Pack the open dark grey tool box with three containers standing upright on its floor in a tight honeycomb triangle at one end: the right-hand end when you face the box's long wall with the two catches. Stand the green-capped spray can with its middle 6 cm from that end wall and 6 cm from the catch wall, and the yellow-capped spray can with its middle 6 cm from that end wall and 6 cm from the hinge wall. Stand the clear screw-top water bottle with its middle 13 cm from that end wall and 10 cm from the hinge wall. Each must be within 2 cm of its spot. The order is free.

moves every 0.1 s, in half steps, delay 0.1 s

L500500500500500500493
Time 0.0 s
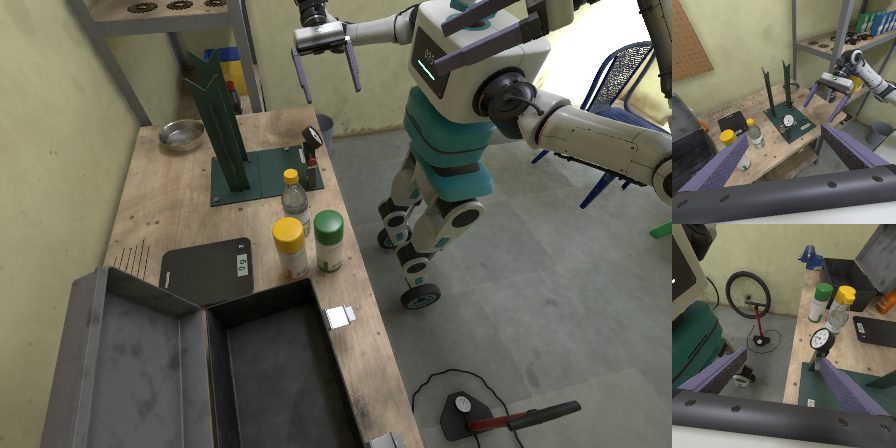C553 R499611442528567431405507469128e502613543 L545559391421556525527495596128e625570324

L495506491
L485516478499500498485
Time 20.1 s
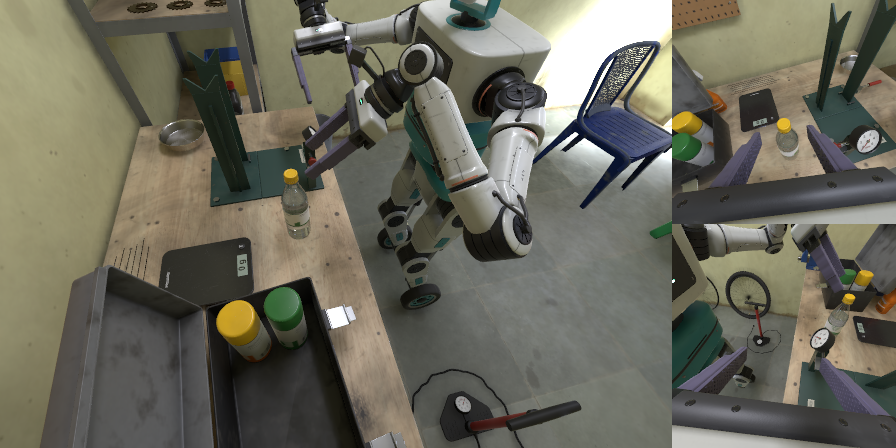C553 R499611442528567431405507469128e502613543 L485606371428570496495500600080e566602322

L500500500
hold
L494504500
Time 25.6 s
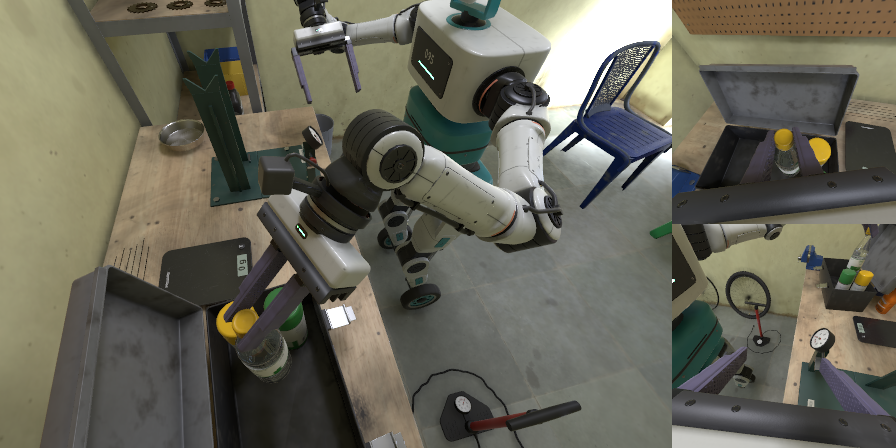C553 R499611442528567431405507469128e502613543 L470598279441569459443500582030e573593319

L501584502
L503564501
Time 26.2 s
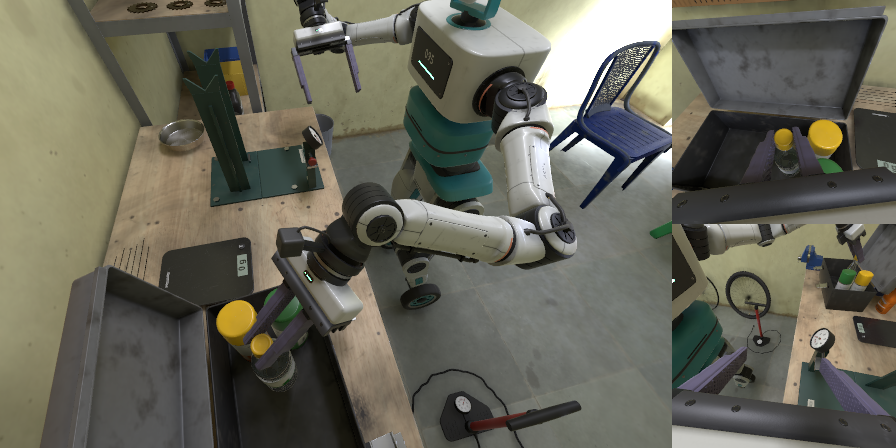C553 R499611442528567431405507469128e502613543 L470618279441570459443500582030e579598317

hold
L500500500500500500510
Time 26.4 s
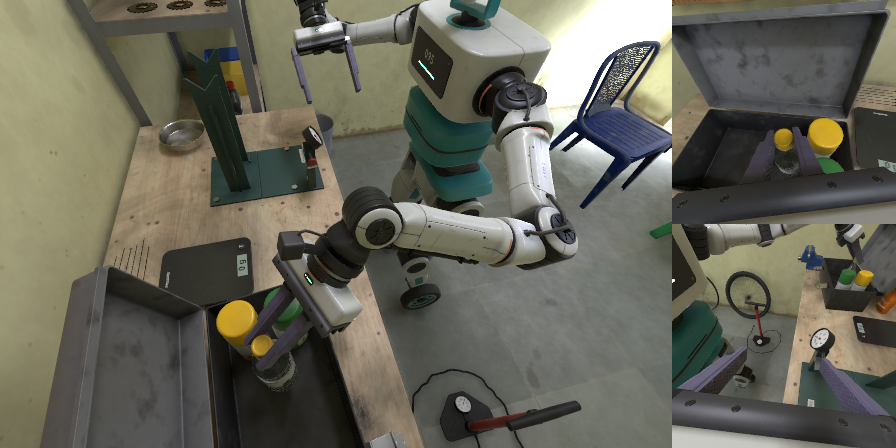C553 R499611442528567431405507469128e502613543 L470618279441570459443500582030e579598317

hold
hold
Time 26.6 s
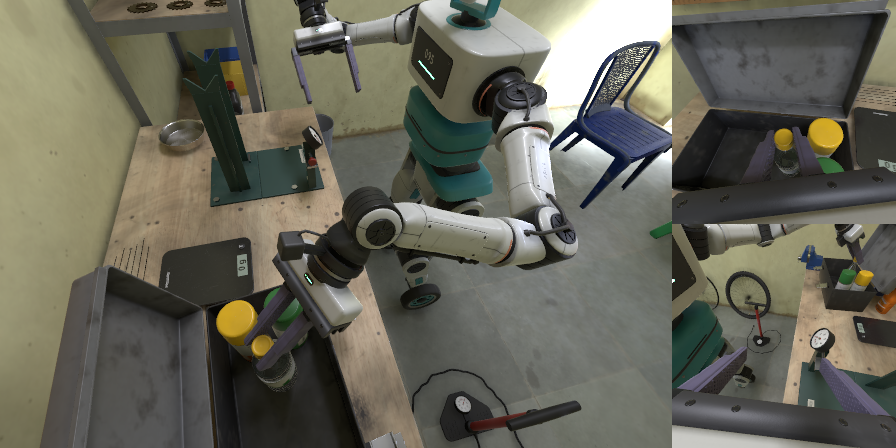C553 R499611442528567431405507469128e502613543 L470618279441570459443500582030e579598317

hold
L501500502
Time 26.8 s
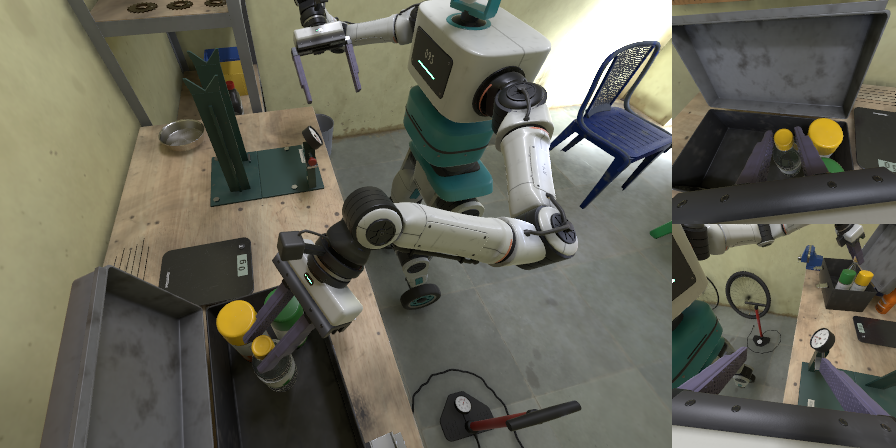C553 R499611442528567431405507469128e502613543 L470618279441569459443500582040e579598317

L505488502
L508472504500500500516
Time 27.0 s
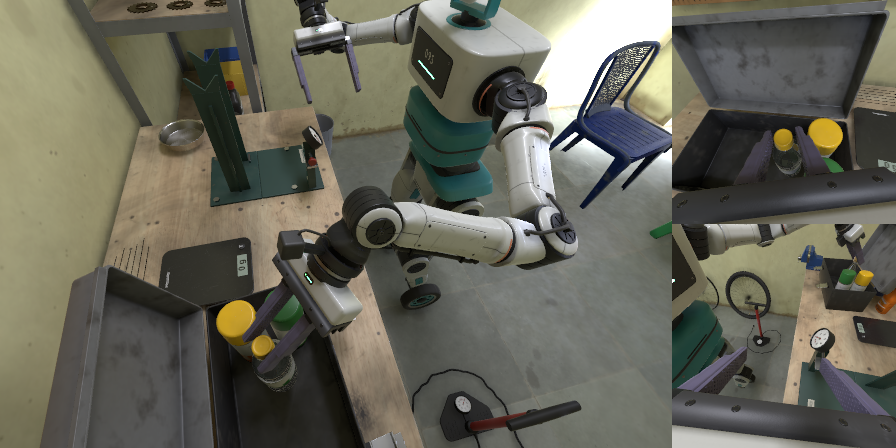C553 R499611442528567431405507469128e502613543 L470618279441570459443500582040e579598317

L511458507
L514448510499500498515
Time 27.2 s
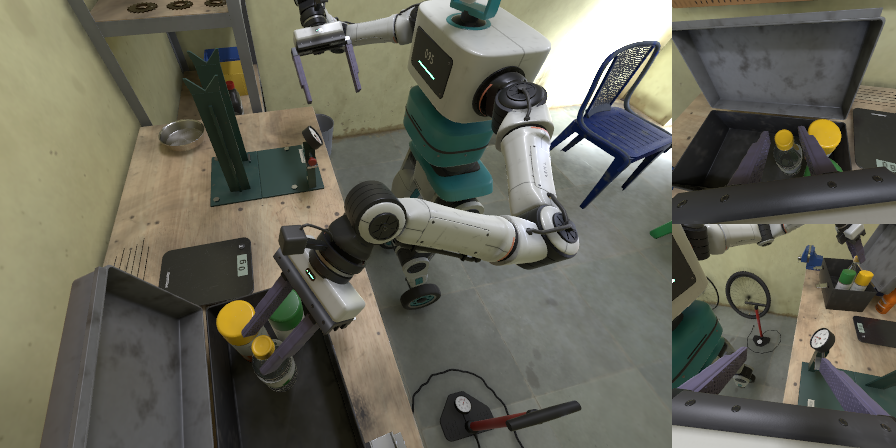C553 R499611442528567431405507469128e502613543 L471614279441569459443500582056e579597317

L518432515
L521416518500500500516
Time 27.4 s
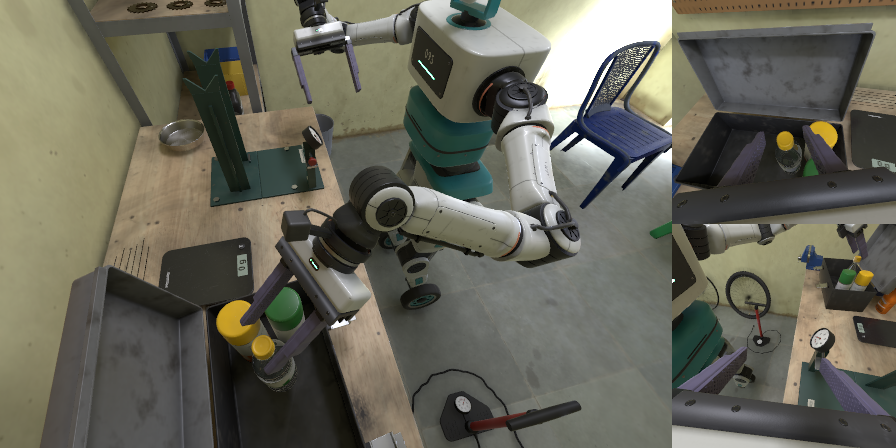C553 R499611442528567431405507469128e502613543 L473607281441570459443500582072e578595317

L527410520
L530412523500500500516
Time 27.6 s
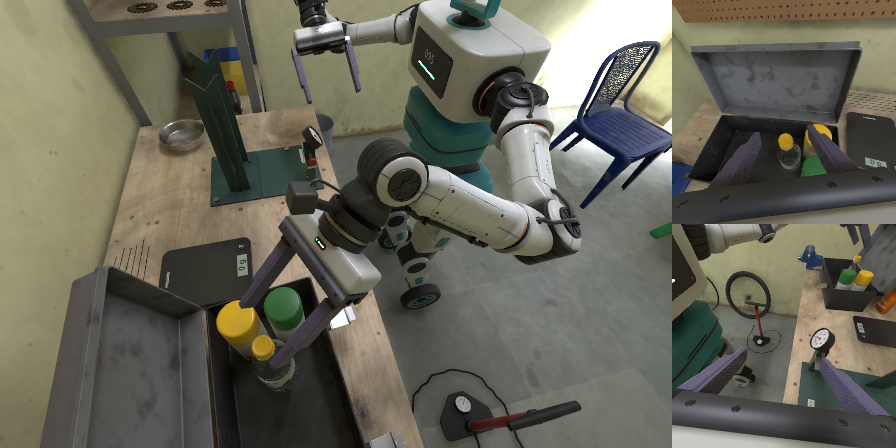C553 R499611442528567431405507469128e502613543 L477595283441569459443500582088e577592317

L532418522
L528426519
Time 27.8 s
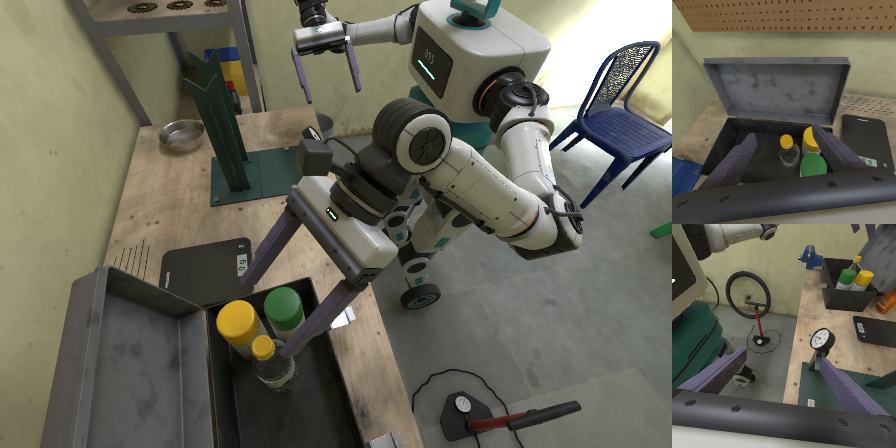C553 R499611442528567431405507469128e502613543 L479588285441569459443500582104e576589318

L523446515
L515464512
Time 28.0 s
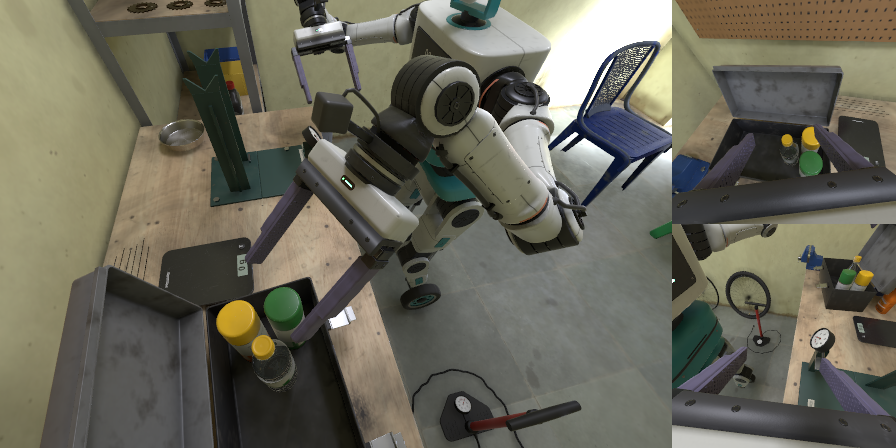C553 R499611442528567431405507469128e502613543 L482580287441569459443500582104e575586318

L507482506
L503496501500500500503
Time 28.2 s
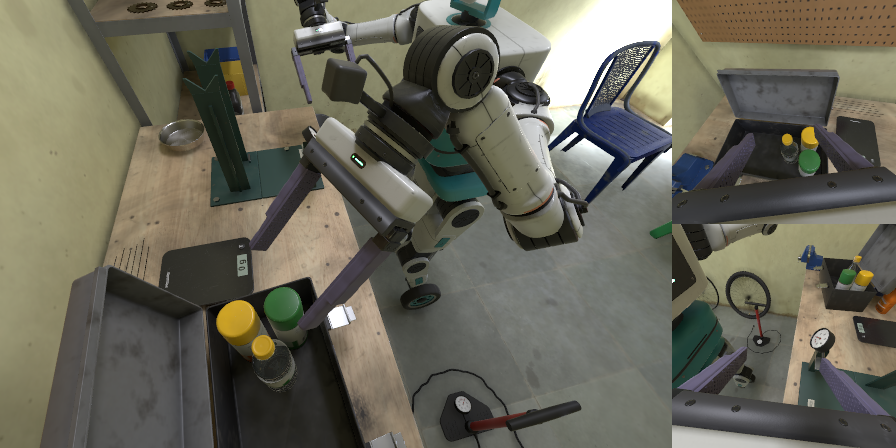C553 R499611442528567431405507469128e502613543 L484577288441569459443500582104e574585318

hold
hold
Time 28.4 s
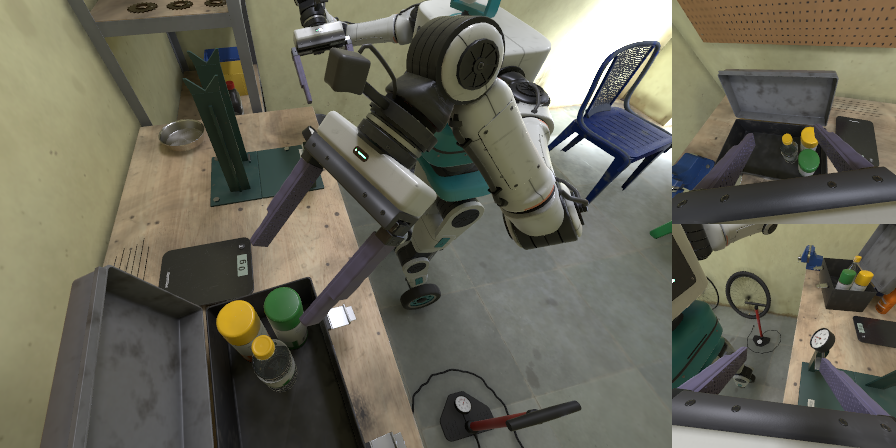C553 R499611442528567431405507469128e502613543 L484577288441569459443500582105e575585318

hold
hold
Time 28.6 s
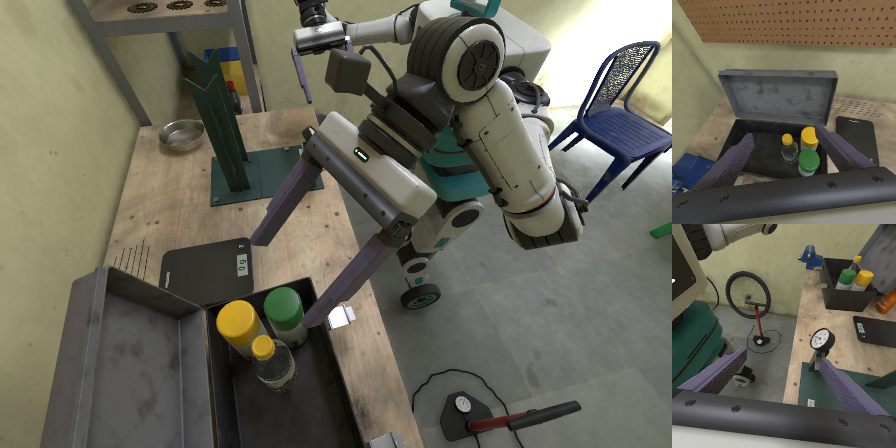C553 R499611442528567431405507469128e502613543 L484577288441569459443500582107e575585318

hold
hold
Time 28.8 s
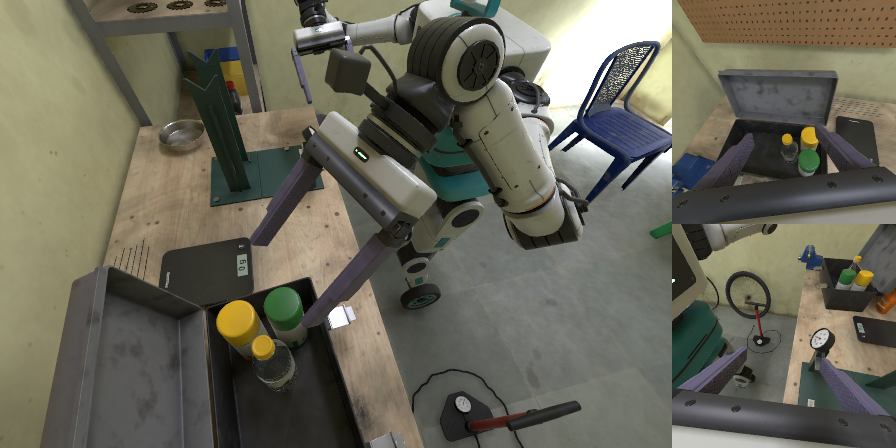C553 R499611442528567431405507469128e502613543 L484577288441569459443500582107e575585318

hold
hold
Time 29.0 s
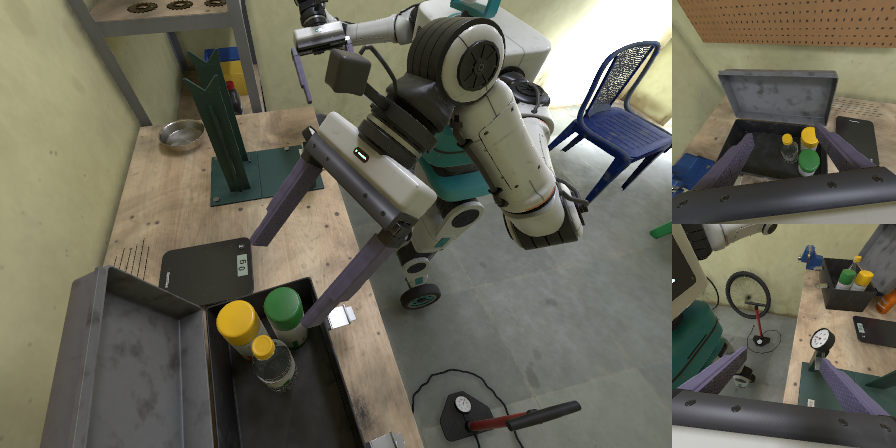C553 R499611442528567431405507469128e502613543 L484577288441569459443500582107e575585318

hold
hold
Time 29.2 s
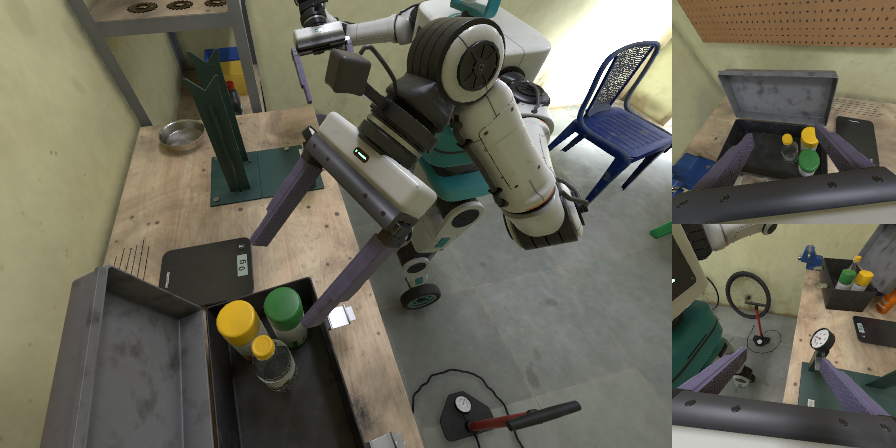C553 R499611442528567431405507469128e502613543 L484577288441569459443500582107e575585318

done
